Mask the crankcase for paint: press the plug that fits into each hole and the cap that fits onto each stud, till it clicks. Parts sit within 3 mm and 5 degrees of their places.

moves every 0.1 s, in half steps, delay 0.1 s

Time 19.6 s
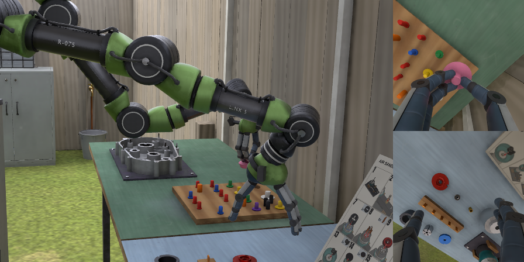C512 R539609536500600500590500457126t500425646i512574647m488574647e475522541 L544612697501600500564499577004t500510644i512486647m488492645e449580673

L409474591501474501500t500476486i500525487m500516492
L411478592500474500500
L412482590500472500500
L414486589500474500500
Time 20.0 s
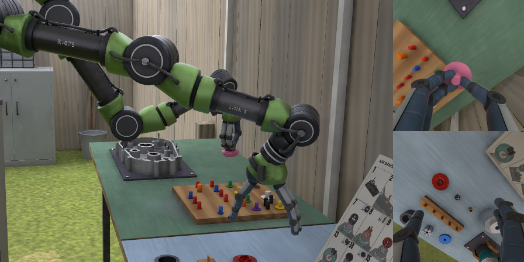C512 R539609536500600500590500457126t500425646i512574647m488574647e475522541 L530607712501600500553500585003t500510644i512486647m488492645e442584678

L414490586501474501500
L414496586500474503500
L414498586500472503500
L411500586500472500500
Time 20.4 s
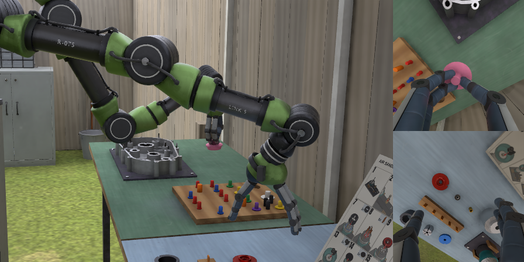C512 R539609536500600499590500457126t500425646i512574647m488574647e475522541 L516605726501600500540500592003t500509644i512486647m488492645e435586682

L409498588500472500500
L409498588500474500500t500477487i500526487m500515493
L409498588501474501500
L409498588501474501500
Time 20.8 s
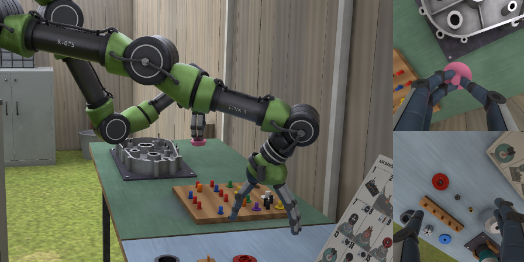C512 R539609536500600499590500457126t500425646i512574647m488574647e475522541 L502605741501600499525500597003t500509644i512486647m488492645e429588686

L409500591501474501500
L409502591501474501500
L408504592501474501500
L407502591500474500500
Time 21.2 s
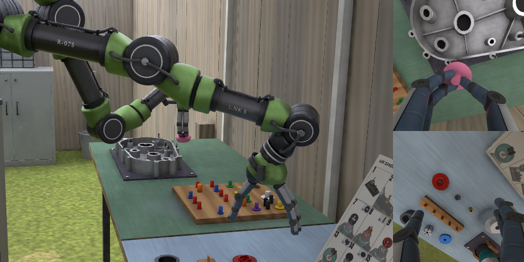C512 R539609536500600499590500457126t500425646i512574647m488574647e475522541 L487606755500600500511500599003t500509644i512486647m488493645e425589690

L409502591500472500500
L411500589500472500500i500527486
L411500589501472501500
L409498588501474501500
